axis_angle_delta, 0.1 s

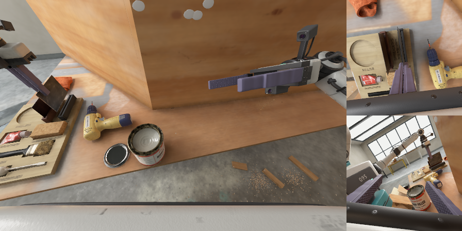R 378 -126 1193, -21 98 -5, 79 14 -59, 118. L 505 516 1064, 0 0 -100, 21 -98 0, 0. Base. Head 0 51. Camera 146 0 1364, 62 0 -78, 0 -100 0

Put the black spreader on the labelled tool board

right position: 0.0 0.0 0.0
left position: 0.0 0.0 0.0
base: 0.0 0.0 0.0
